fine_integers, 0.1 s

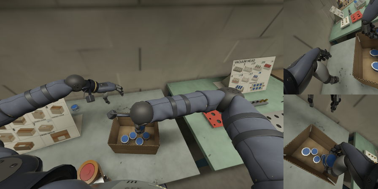R 335 60 1027, -25 -4 -97, 96 14 -25, 48, tips 15 17 124, 21 79 125, 4 80 126, -13 73 122, -27 75 109. L 479 231 1057, 12 -12 -99, -70 69 -17, 75, tips 15 -2 124, 21 -92 125, 4 -92 125, -13 -92 122, -27 -92 108. Base. Head 9 47. Camera 129 14 1496, 67 11 -73, 16 -99 0
33541,6025,102728,-19404,-22429,2912,4755,1460,1679,12407,2089,7888,12544,407,7979,12577,-1269,7302,12169,-2734,7505,10900,47868,23141,105662,-11785,28324,-2443,7515,1465,-180,12406,2061,-9167,12541,420,-9222,12549,-1277,-9239,12185,-2715,-9226,10808,0,0,0,1581,8205

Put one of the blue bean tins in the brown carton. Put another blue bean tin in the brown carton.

33205,6722,102293,-19333,-22370,2957,3227,1647,4473,11712,2000,6084,12235,452,6854,12350,-1270,7291,12169,-2728,7491,10900,47881,23044,105742,-11781,28318,-2441,7546,1470,-168,12405,2058,-9185,12539,445,-9263,12547,-1275,-9256,12184,-2755,-9427,10723,2,0,2,1576,8204
